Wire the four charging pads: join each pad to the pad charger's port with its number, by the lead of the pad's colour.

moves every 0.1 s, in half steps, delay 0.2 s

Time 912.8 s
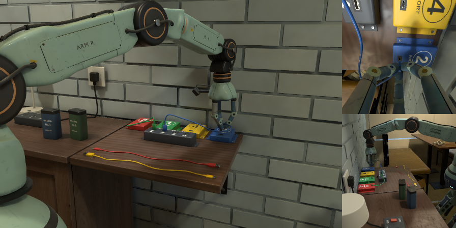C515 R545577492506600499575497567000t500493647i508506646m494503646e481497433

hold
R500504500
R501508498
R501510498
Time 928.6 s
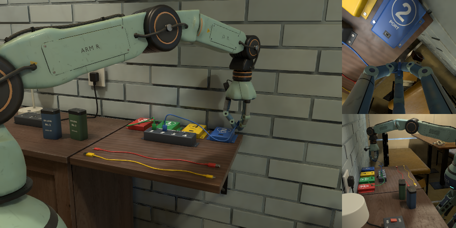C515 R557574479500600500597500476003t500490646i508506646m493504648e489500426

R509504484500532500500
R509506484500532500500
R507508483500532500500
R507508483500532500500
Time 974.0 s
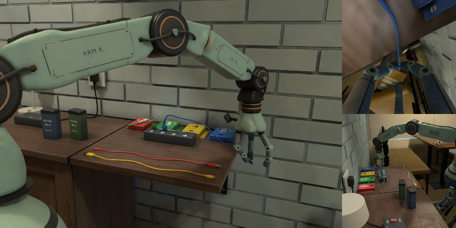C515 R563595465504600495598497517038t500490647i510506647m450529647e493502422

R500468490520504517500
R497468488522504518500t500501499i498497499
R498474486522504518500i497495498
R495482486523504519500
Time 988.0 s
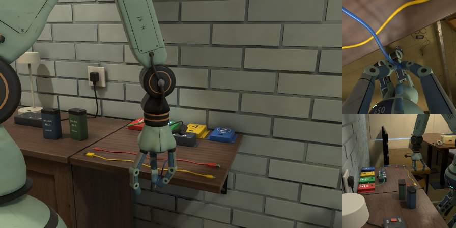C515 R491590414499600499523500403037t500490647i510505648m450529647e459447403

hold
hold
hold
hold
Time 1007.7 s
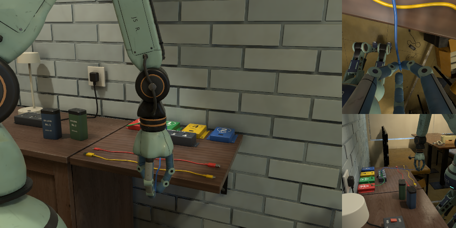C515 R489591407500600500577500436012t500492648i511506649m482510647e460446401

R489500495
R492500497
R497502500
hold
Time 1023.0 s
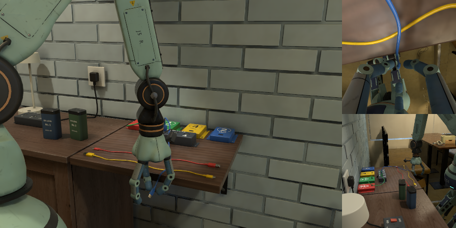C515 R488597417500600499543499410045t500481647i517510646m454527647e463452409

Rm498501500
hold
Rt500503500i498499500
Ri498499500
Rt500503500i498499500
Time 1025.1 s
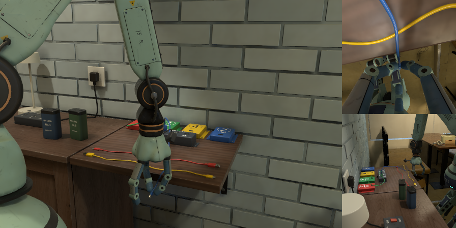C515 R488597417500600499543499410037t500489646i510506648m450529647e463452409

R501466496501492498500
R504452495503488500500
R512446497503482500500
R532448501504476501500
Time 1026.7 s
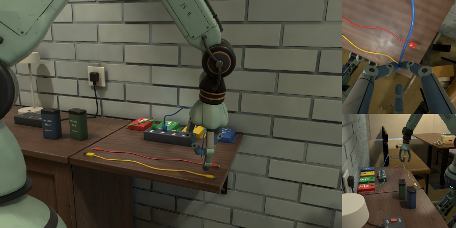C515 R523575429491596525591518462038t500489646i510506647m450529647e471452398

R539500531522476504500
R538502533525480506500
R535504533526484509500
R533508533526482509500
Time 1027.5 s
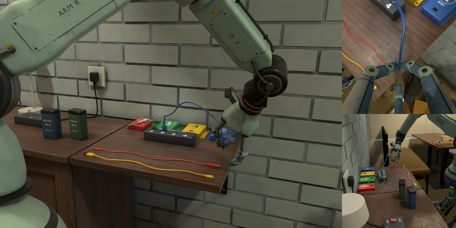C515 R539577444470580551594534500038t500489646i510506647m450529647e492472398

R523522534529486508500
R516528529527490510500
R511534523525494510500
R507532517520498507500
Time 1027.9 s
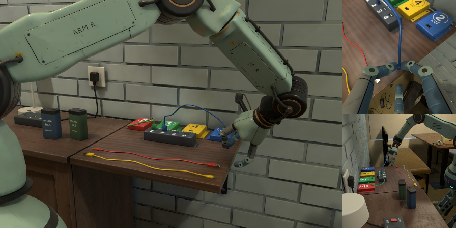C515 R543581452459566563590539518038t500489646i510506647m450529647e501488398

R505524514515500503500
R503512507509500501500
hold
hold
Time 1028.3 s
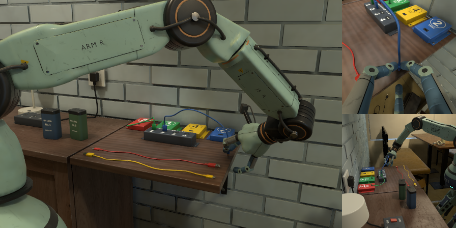C515 R545586455455557569588540524038t500489646i510506647m450529647e505498398

hold
R499500502503500502500
R498502503508500506500
R499504502513500509500
R500504500515500511500
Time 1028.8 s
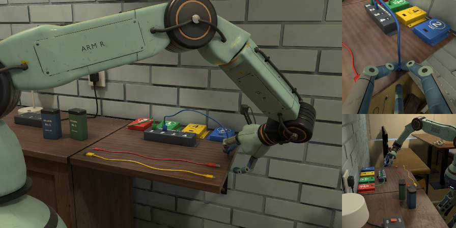C515 R544586455455555570588541525038t500489646i510506647m450529647e506499397

R500504500510500507500
R499504502
R497502500494500495500
R500500500485500489500
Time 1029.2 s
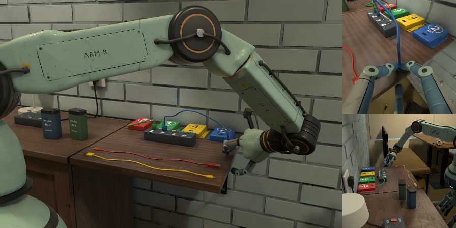C515 R544587456452547574586544528038t500489646i510506647m450529647e507504396

R502498501482500487500
R500498500479500488500
R500498500479500488500
R502498501482500487500
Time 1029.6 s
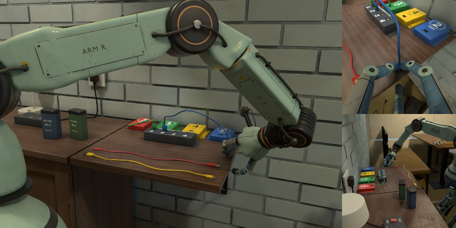C515 R544587455456558569589540524038t500489646i510505647m450529647e504497399

R502496501482500487500
R500498500483500490500
R500498500486500492500
R500498500490500493500
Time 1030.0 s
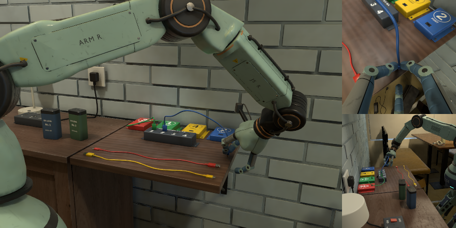C515 R545587455462571560592534518037t500489646i510505647m450529647e501490401

hold
hold
hold
R501500498
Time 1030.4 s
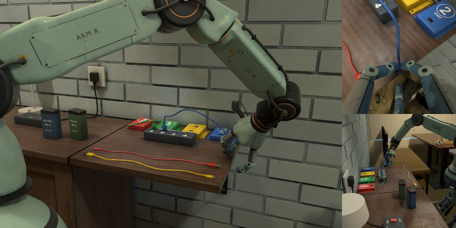C515 R545587455465575556593532516037t500489646i510505647m450529647e500488402

hold
R501502496
hold
R502502497
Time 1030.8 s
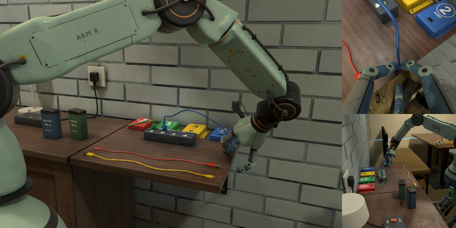C515 R545587455465575556593532516037t500489646i510505647m450529647e500488402

hold
R501500498496500499500
R500500500492500497500
R499498502489500492500
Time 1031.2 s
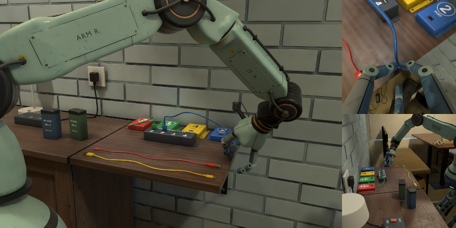C515 R545587454465576555593532516037t500489646i510505647m450529647e500488402

R500498500485500489500
R500500500484500488500
R500500503484500488500
R499498502483500490500
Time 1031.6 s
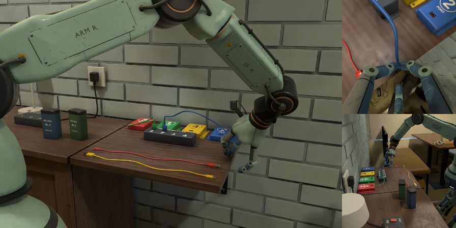C515 R545587454469582548595528513037t500489646i510505647m450529647e497484404

R497498500483500490500
R499500502485500489500
R499498502487500491500
R499498502487500493500
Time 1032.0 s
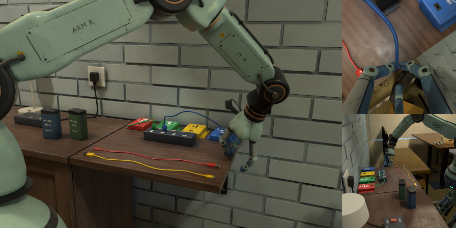C515 R545587454476590537597521510037t500489646i510505647m450529647e493480407

R499498502491500496500
hold
hold
hold
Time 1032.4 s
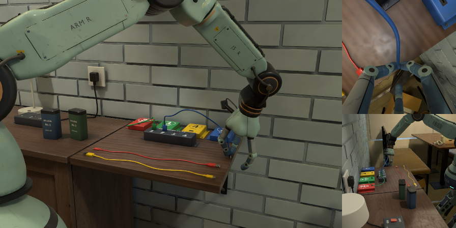C515 R545587454480593530598518509037t500489646i510505647m450529647e491479409

R501502498504500501500
R504502498509500504500
R505502496513500509500
R504502495516500512500
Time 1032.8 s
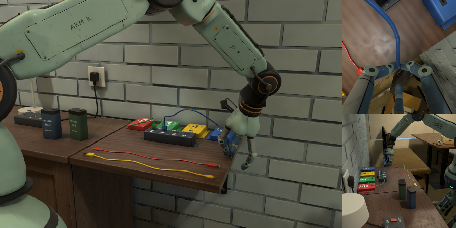C515 R545587454480592532598518509037t500489646i510505647m450529647e492480408

R504504495519500511500
R502504497517500510500
R501502498510500507500
R501502498502500501500
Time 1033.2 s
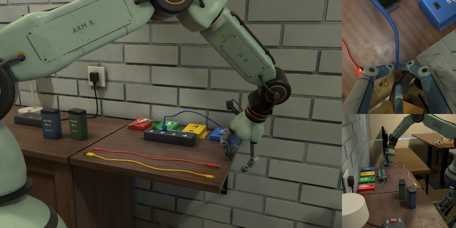C515 R546588453473586543596525512037t500489646i510505647m450529647e496484404

R500502500492500494500
R499500502484500491500
R499498502481500489500
R499500502482500487500
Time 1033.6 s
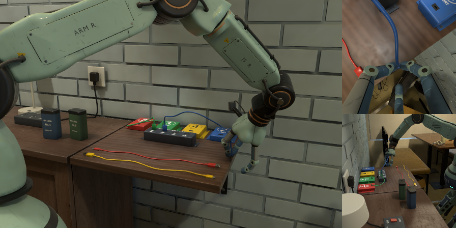C515 R546588453473587542596524512037t500489646i510505647m450529647e495483405

R497500500484500488500
R498498499485500489500
R499500502486500492500t500501501i499500500
R499500502491500496500t500503500i498500500
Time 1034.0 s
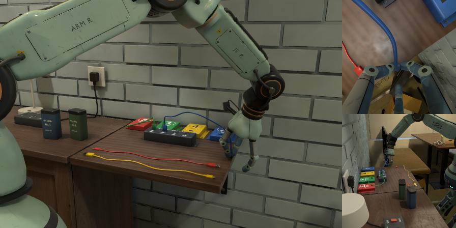C515 R546588453481593531598517509037t500490646i509505647m450529647e491479408

R500500500495500496500i497501500
Ri497500499
Rt500501500i497499499
Rt500499501i498497498
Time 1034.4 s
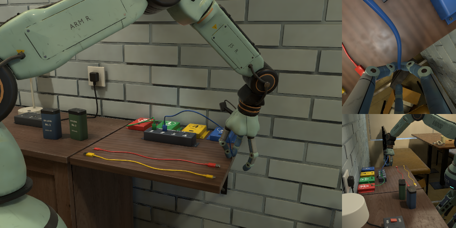C515 R546588453485596525599514508035t500492646i508506647m450529647e490478410

hold
hold
hold
hold
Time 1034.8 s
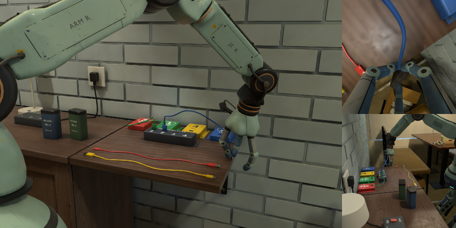C515 R546588453485596525599514508035t500490648i507505646m450529647e490478410

R502496501t500502499i502500501m505497500
R503492500502498501500m510494500
R504490495m510494500
R505488494502498501500m510494500
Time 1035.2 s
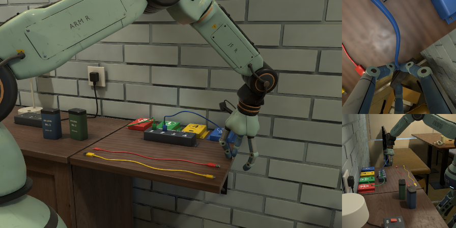C515 R546587453484596525599514508034t500490647i508506646m452527647e490478409

R504488495500498503500m510494500
R502490494500498503500m511494500
R503492492503498502500m511494500
R504490491505498504500m511494500
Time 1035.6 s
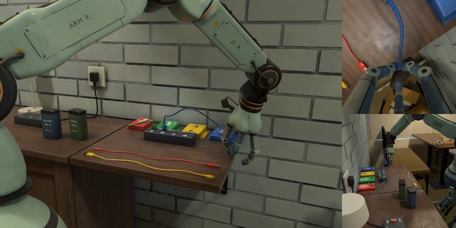C515 R547585452483595525598515510024t500491647i509506647m464520647e490478408

R503492490m511494500
R501494488503498502500m511494500
R501494488505498504500m511494500
R501496486505498504500m511494500
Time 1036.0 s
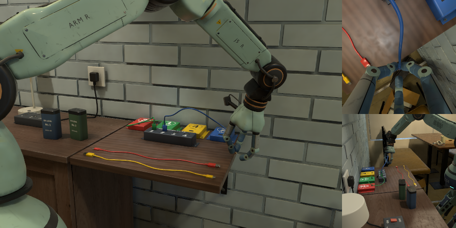C515 R548583450481594528598517512015t500491647i509506647m477513647e491477406

R500498483505498504500t500503498i496497498m502499498
R499496484t500507496i492494495m504498496
R499498484503500502500i491494495m503498496
R499498484503500502500t500505498i493495496m502499498
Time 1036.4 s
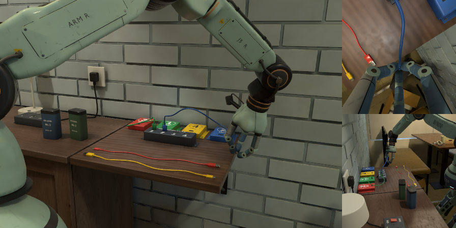C515 R548582446478593531597519514007t500492646i508506647m486508646e492476404

R499500487503498502500t500508497i491492494m504497498
R500500493t500510495i489490492m506497497
hold
Rt500507495i491490493m502499499
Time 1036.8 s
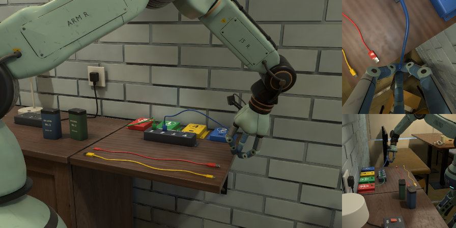C515 R547582443476591533597520515003t500493646i506506646m488507643e493476402

Rt500506497i493491495m499501501
Rt500505497i494491495m498502501
Rt500507496i491490493m500501500
Ri492490493
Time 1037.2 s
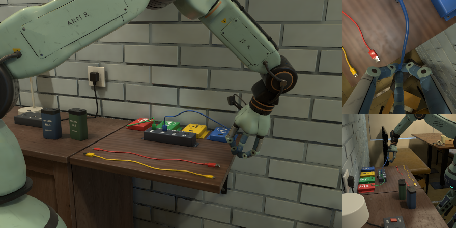C515 R547582443476591533597520515003t500493646i506506646m489506643e493476402

hold
Rt500509496i491489493m502499500
Rt500510495i490488492m503498499
hold
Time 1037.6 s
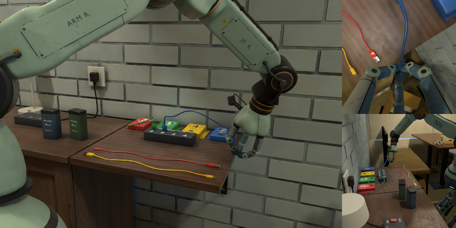C515 R547582443476591533597520515003t500493646i506506646m489507643e493476402

R500500497502500501500t500509495i491488492m502499499
R499500494504500505500t500508496i492489494m500501501
R498502489510498510500t500507496i493489494m498501501
R496504482517496515500t500506497i494490495m497502502
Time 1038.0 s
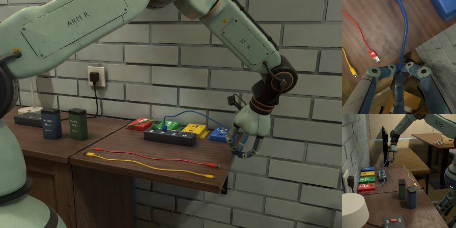C515 R547582443476591533597520515002t500493646i506506646m490506643e493477402

R496506478521496515500i495490495m497502501
R496506475523496516500t500505497i495491495m497502501
R496506478523496519500i495492496
R496506478523496519500i495493496m502498499
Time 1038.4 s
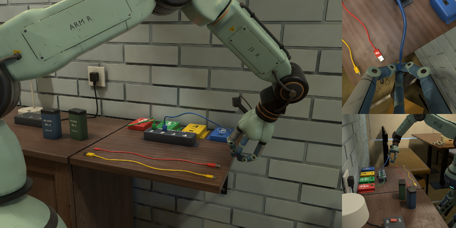C515 R546582439466583544594528521005t500493646i507505646m487508645e499482396

R496508478523496519500t500508496i492491494m505497497
R497508480523498519500t500510495i490489492m508495496
R497508480523500519500i490488492m506496497
R500506480523500519500m503498499
